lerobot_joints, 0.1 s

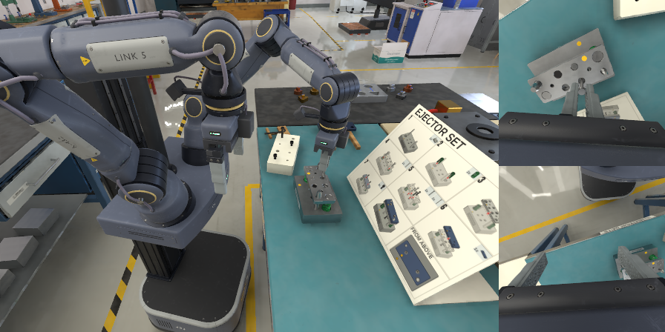R joints -18 -10 -1 103 -19 93 17, 302 -243 280, 0 0 -100, 0 100 0, 110. L joints -10 47 34 76 -41 79 35, 499 -1 129, 0 0 -100, 28 96 0, 10. Torso joints 480. Base. Camera 433 -616 589, -19 76 -62, 97 22 -2
{"right_j1.pos": -17.9, "right_j2.pos": -10.3, "right_j3.pos": -0.9, "right_j4.pos": 103.1, "right_j5.pos": -19.3, "right_j6.pos": 93.2, "right_j7.pos": 17.0, "right_grip.pos": 100, "left_j1.pos": -10.2, "left_j2.pos": 47.5, "left_j3.pos": 33.5, "left_j4.pos": 76.3, "left_j5.pos": -40.6, "left_j6.pos": 79.3, "left_j7.pos": 34.9, "left_grip.pos": 9, "t1.pos": 480.2, "forward.pos": 0.0, "left.pos": 0.0, "turn_left.pos": 0.0}

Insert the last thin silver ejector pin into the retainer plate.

{"right_j1.pos": -17.9, "right_j2.pos": -10.3, "right_j3.pos": -0.9, "right_j4.pos": 103.1, "right_j5.pos": -19.3, "right_j6.pos": 93.2, "right_j7.pos": 17.0, "right_grip.pos": 100, "left_j1.pos": -9.4, "left_j2.pos": 48.8, "left_j3.pos": 32.3, "left_j4.pos": 79.0, "left_j5.pos": -41.7, "left_j6.pos": 75.4, "left_j7.pos": 35.8, "left_grip.pos": 0, "t1.pos": 480.2, "forward.pos": 0.0, "left.pos": 0.0, "turn_left.pos": 0.0}
